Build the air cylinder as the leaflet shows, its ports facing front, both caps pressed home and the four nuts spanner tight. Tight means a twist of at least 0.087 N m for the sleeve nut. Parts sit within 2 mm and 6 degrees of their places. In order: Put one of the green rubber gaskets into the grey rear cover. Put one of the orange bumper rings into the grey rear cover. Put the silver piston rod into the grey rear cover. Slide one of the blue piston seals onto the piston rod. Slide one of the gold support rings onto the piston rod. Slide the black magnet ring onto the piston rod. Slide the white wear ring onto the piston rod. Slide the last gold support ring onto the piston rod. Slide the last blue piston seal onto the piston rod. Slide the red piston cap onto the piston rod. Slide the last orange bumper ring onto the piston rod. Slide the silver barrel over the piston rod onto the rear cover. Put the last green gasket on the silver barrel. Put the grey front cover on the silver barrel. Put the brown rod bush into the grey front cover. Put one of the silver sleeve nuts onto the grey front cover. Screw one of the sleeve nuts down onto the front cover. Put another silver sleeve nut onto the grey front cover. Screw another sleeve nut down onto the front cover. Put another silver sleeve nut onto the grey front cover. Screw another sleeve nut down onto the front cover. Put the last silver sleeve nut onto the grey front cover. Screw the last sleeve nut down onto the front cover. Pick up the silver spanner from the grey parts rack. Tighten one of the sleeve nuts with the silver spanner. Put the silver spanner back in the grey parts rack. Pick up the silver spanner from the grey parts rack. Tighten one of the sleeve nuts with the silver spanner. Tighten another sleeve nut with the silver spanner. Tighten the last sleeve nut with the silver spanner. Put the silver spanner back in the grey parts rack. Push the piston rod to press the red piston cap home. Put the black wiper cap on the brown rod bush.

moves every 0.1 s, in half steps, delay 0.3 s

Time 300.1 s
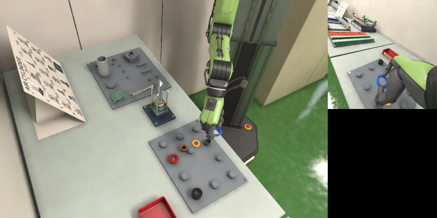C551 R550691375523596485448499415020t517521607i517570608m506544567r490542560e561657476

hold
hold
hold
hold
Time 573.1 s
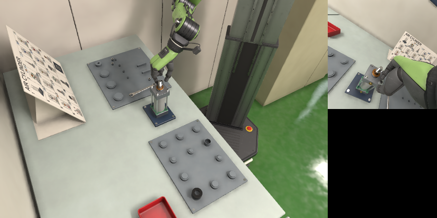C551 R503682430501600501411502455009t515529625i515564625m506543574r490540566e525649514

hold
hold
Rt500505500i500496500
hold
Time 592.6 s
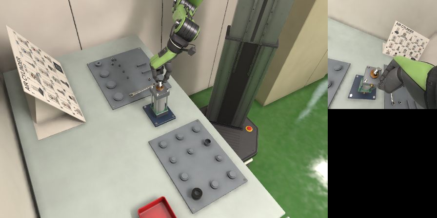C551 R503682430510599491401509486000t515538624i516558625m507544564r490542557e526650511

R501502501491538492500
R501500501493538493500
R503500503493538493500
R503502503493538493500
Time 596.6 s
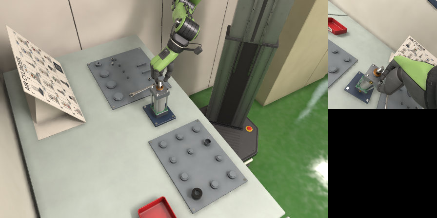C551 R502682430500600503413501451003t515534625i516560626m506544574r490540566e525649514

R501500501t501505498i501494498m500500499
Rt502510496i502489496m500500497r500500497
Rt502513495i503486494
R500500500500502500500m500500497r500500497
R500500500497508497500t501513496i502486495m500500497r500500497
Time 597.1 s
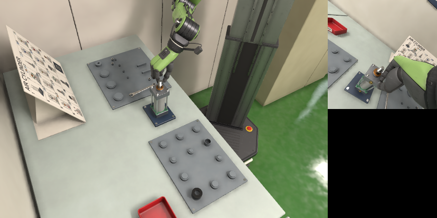C551 R502682430500600502413501451000t515537624i516558626m506544573r490540565e525649514

R501500501494516495500m500500497
R501500501494526492500m500500497r500501497
R499500501492534490500
R499500501491538489500t503512496m500500497r500501497
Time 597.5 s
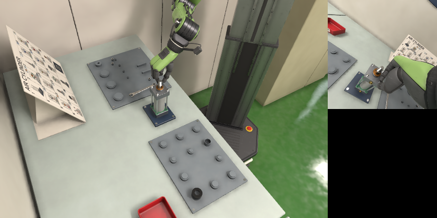C551 R502682430502600500410502456000t514537624i517557626m506544569r490540561e525649514

R500500503491538489500
R500500503491536489500m500500497r500501498
R500500503491536492500
R500500503491538492500
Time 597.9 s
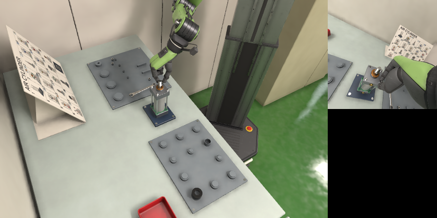C551 R502682430509599493402507480000t515537624i517557626m506544566r490541558e526650511

R501500501491538492500m500501498r500501499
R501502501491538492500
R503502503491538492500
R503500503493538493500
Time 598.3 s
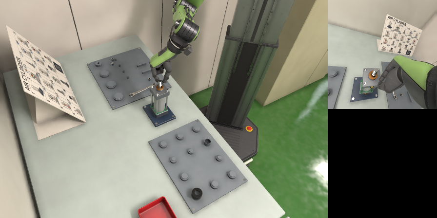C551 R502682430511598484401512503000t515537624i517557626m506544564r490542557e526650510

R503500503493538493500
R501500501493538493500
R504500501494538495500
R504500501494532495500
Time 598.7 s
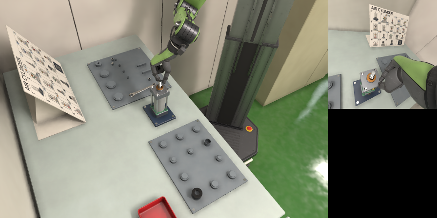C551 R503682430511596474407519532000t515540624i517555625m506545562r490543556e528651506

R503500500497524497500t501507498i501492497
R503500500499512499500t500502499i500497499
Rt500499500i500501500
R501500499500500500500t501497500i500503500m500500501
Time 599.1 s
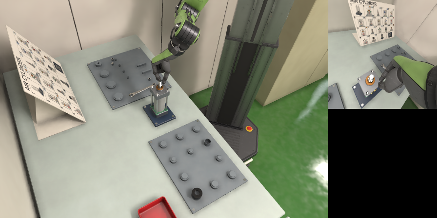C551 R503682430507594468418524551000t515540623i517554625m506545562r490543556e529652503

Rt501495500i500504500r500500501
Rt500494501i499506500m500499505r500498504
Rt500494501m500500506r500499505
Ri499503500m500500506r500499505
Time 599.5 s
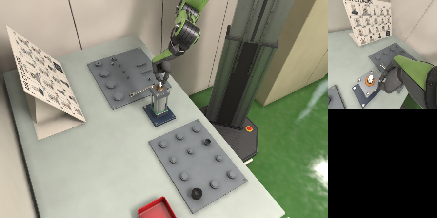C551 R503682430507594467419524553000t515537623i517558625m506545563r490543556e529652503

Ri499501500m500500506r500499505
Rm500500502r500499505
Rm500500502
R500500500501492501500m500500502
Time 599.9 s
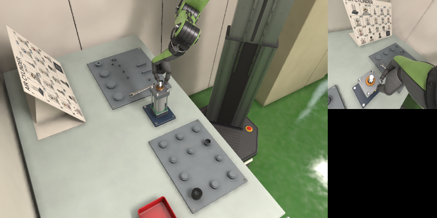C551 R503682430507594467419524553007t515531624i516563625m506545570r490541562e529652503

R500498500503482503500m500500502
R499498499504472504500m500499501
R499498499506464505500m500499501
R499500499507462507500
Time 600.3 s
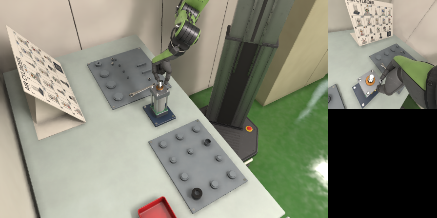C551 R503682430508595468416523550007t515531624i515563625m506544573r490541566e529652503

R501500499507462507500
R500500497507462507500
R500498497509462508500
R500500497509462508500
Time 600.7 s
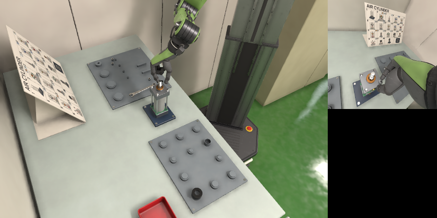C551 R503682430511596476405517525007t515531624i515563625m506543574r490541566e527651507

R501500499509462508500
R503500497509462508500
R501500496509462508500
R501500496509462511500
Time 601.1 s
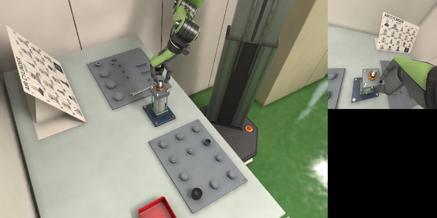C551 R503682430511598486401511499007t515531624i515563625m507543574r490541566e526650510

R501498499509464511500
R501498499509464511500
R503500497509466511500
R503500497508470510500
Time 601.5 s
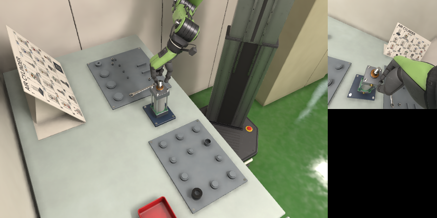C551 R502682430507600495404505472007t515531624i515563625m506543574r490541566e525649512

R503500497505478507500
R503500500503488503500
R501500501501496501500
R500500500
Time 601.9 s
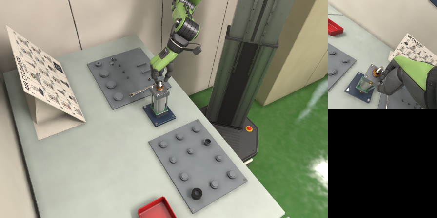C551 R502682430500600502412501452007t515531624i515563625m506543574r490541566e525649514

Rt500505500i500496500
hold
Rt500505500i501495500
Rt500505500i501495500
Rt500501500i500498500
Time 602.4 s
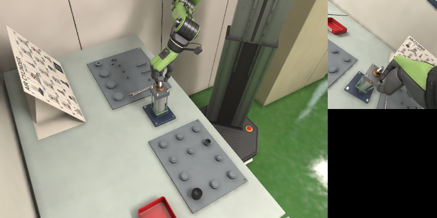C551 R502682430500600502413501451004t515533625i515561625m506543574r490541566e525649514

R500500500497508497500t501505498i501495498m500500499
R500500500495518493500t501510496i501490496m500500497r500500497
R499500501494526492500t501513495i502488495
R500500503492532490500m500500497r500500497
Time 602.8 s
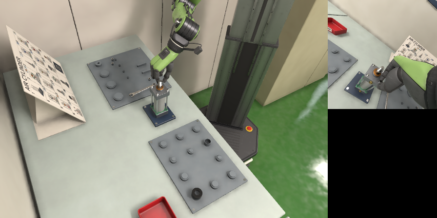C551 R502682430500600502413501451000t515536625i516558626m506543574r490541566e525649514

R500500503491536489500i502488496m500500497r500500497
R500500503491538489500t502512496m500500497
R500500503491538489500m500500497r500500497
R500500503491538492500
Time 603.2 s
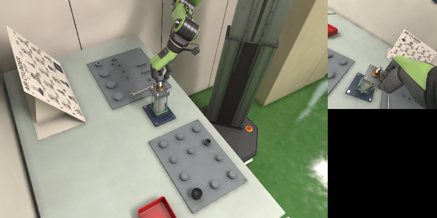C551 R503682430506600496405505469000t515537624i516558625m506544571r490541562e525650512

R500500503491538492500m500500497r500501497
R500500503491538492500
R501502501491538492500m500500497r500501498
R503502503491538492500
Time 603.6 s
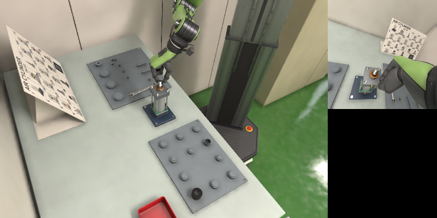C551 R502682430511599487401511496000t515537624i516557625m507544567r490541559e526650510

R503500503493538493500m500501498r500501499
R503500503493538493500m500501498r500501499
R503500503494538495500
R503500503494538495500t502509497
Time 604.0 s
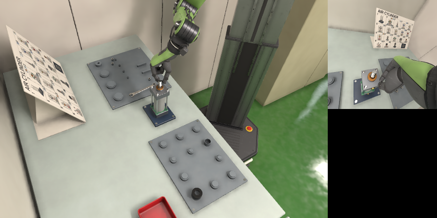C551 R503682430512597477404517522000t515540623i516555625m507544564r490542557e527651507

R501500501496532496500
R503498500496524496500t502507498i501493497
Rt500502499i500498499
Rt500499500i500501500
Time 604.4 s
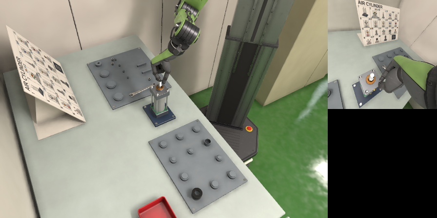C551 R503682430508595470414523547000t515540623i516555625m507545563r490543556e529652504

R500500500500500500500t500497500i500502500m500500501r500500501
Rt500495500i499503500
Ri499503500
Rt500497500m500499502r500499501
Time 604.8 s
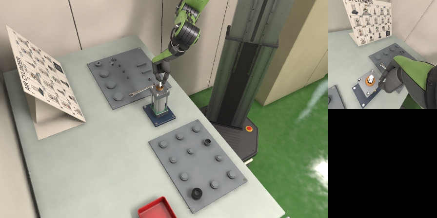C551 R503682430507594468418524553000t514539623i516557625m507545563r490543556e529652503

Rt501497501i500503501m500499505r500498504
R500500500500498500500t501496501m500500506r500498506
R500498500501492501500i500502500m500500506r500498506
R500498500503482503500i500502500m499500505r500499505
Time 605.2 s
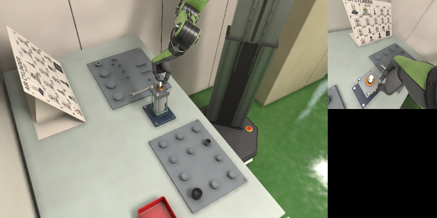C551 R503682430507594468419524553002t514535623i516560625m507545564r490543557e529652503

R500500500504472504500m499499504
R499500499506466505500
R500498497507462507500t500499500
R500498497507460507500
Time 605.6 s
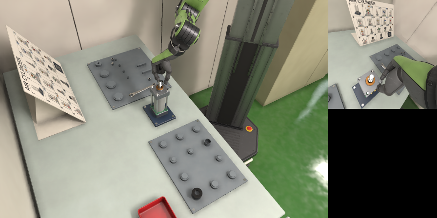C551 R503682430509595470414522546007t515531624i516563625m506544572r490540565e528652505

R500500497507462507500r500500501
R500500497509462508500
R500500497509462508500
R501498496509462508500
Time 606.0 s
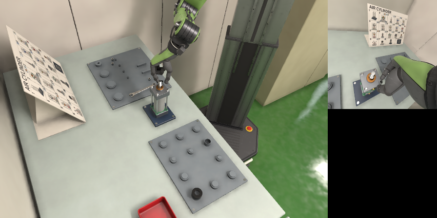C551 R503682430512597478404516521008t515531624i516563626m506543574r490540565e527651508

R501498496509462508500
R503500494508462510500
R503502494508464510500
R503500497509464511500
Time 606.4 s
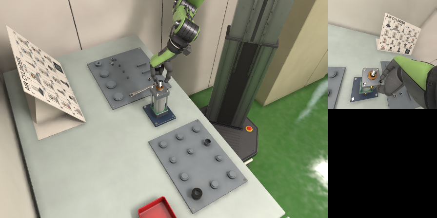C551 R502682431511599488401510495008t515530624i516564626m506543574r490540566e526650510

R501500499509464511500
R501500499509464511500
R504500498508470510500
R504500498507478507500
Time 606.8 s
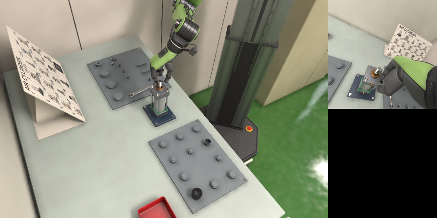C551 R502682430506600496405505469008t515530624i516563626m506543574r490540566e525649513

R501500499504488504500
R501500499
hold
hold
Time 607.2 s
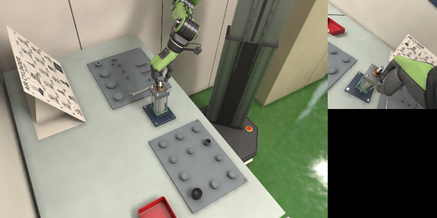C551 R503682430500600503413501451008t515530624i516563626m506543574r490540566e525649514

Rt500504500i500495500
hold
Rt500504500i500494500
Rt500504500i501494500
Ri500499499
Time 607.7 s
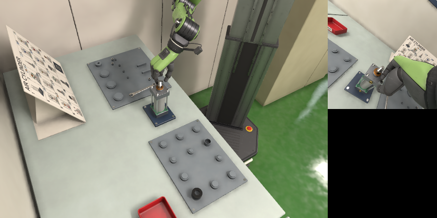C551 R503682430500600503413501451005t515532624i516561626m506543574r490540566e525649514

Rt500504500i500500499
Rt500502499i501493498r500500499
Rt500506498i502487497m500500498r500501498
Rt501511496i503483495m501500497r500500497
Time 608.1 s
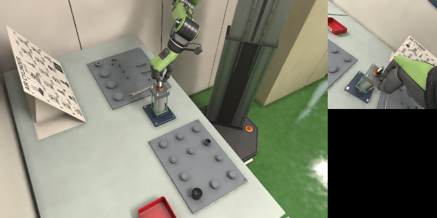C551 R503682430500600503413501451000t515536624i516559626m506543574r490540566e525649514

Rm501500497r500500497
R501500501499504499500m500500497r500500497
R501500501496512496500m500500497r500500497
R500500503495522493500m500500497r500500497
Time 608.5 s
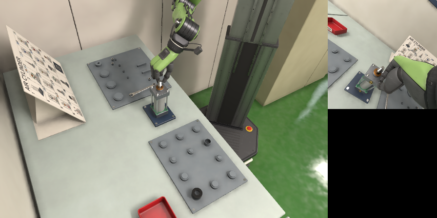C551 R502682430500600503413501451000t515536624i516556626m506543572r490540564e525649514

R500500503492530490500m500500497r500501497
R500500503491536489500
R500500503491538489500m500500497r500501497
R500500503491538489500
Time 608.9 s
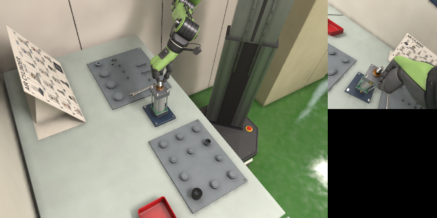C551 R502682430503600500408503460000t515537624i517557626m507543568r490540560e525649513

R500500503491538489500
R502500504491538492500t503512496m500501498r500501499
R503500503491538492500
R503502503491538492500
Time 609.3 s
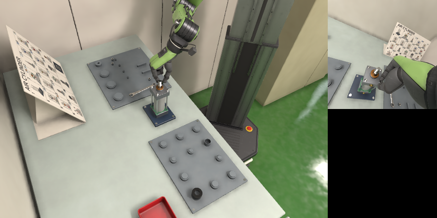C551 R502682430510599491401508486000t515536624i517557626m506543565r490542557e526650510

R503500503491538492500
R503500503491540492500
R503500503493540493500
R503500503493540493500
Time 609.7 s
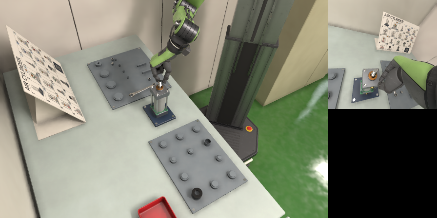C551 R502682430512597481402514512000t516539623i517554625m507544563r490543556e527651508

R504500501493540493500t501509497i502487495m500501499r500501500
R504500501494536495500
R503500500496528496500
R503500500497518497500t501504499i500494498
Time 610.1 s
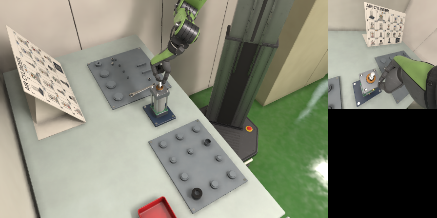C551 R502682430510595472410520538000t515539623i517553625m507544563r490543556e528652505

R503500500499508499500t501500500i499501500m500499501r500499500
Rt501498500i499502500
Rt501497500i499503500
Rt501495500i500504500
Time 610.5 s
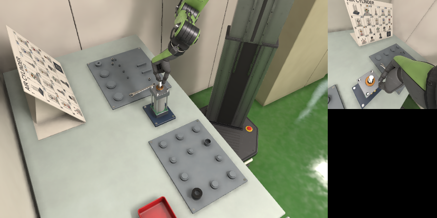C551 R503682430507594467418524553000t514539623i518554626m507545562r490543556e529652503

Rt501494500i499507499m500499504r500499504
Rt500496501i498505500m500499507r500498506
Rt500497501m500499507r500498506
R500498500500496500500i499501500m500500506r500499505
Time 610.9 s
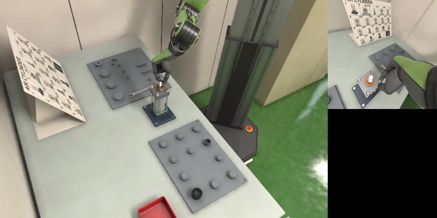C551 R503682430507594468419524553002t515535623i517559626m507545564r490542556e529652503

R500498500501488501500m500499503r500500504
R499498499503476503500m500500502
R499498499506468505500m500501502
R499500499507462507500
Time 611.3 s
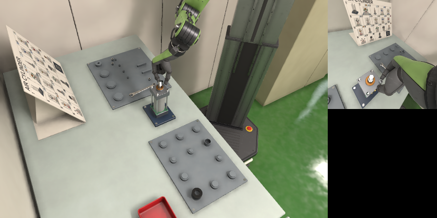C551 R503682430507594468417524551007t515531624i515563625m507543572r490540564e529652503

R500500497507462507500
R500498497507462507500
R500498497507462507500
R500500497509462508500
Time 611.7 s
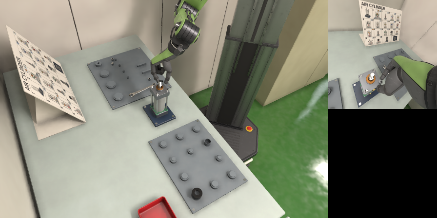C551 R503682430510596473408520534008t515531624i515563625m507544574r490540565e528652506

R500500497509462508500
R501500496509462508500
R503500494509462508500
R503500497510462509500
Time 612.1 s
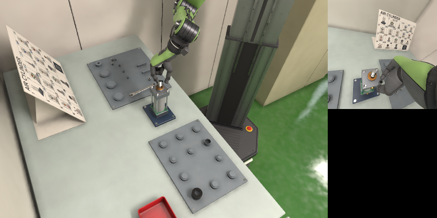C551 R502682430512598484401513505008t515531624i516563625m507544575r490540565e526650509

R501500499509464511500
R501500499508464510500
R503500497509464511500
R503500497508468510500
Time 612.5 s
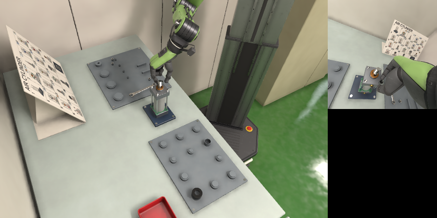C551 R503682430508599494403507478008t515531624i515563625m507544575r490540565e525650512

R503500497506474508500
R503500500505482507500
hold
hold
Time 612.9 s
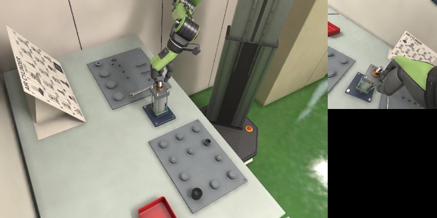C551 R502682430502600501410502456008t515531624i515563625m507544575r490540565e525649514

hold
Rt500505500i500496500
hold
Rt500505500i501496500
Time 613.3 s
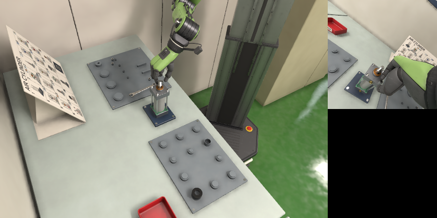C551 R503682430500600502413501451008t515531624i515563625m507544575r490540565e525649514

Rt500504500i501495500
Rt500504500i500499500
Rt500501499i500499499
Rt501505498i501494498m500499499
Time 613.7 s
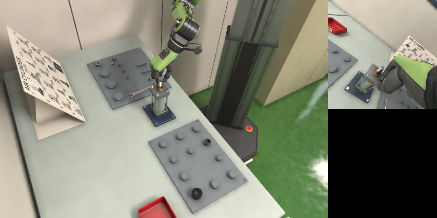C551 R503682430500600502413501451001t515536624i516560626m507544575r490540565e525649514

Rt501510496i502489496m500500497r500500497
Rt501512496i502487496
Rm500500497r500500497
R500500500499504499500m500500497r500500497
R500500500497512497500m500500497
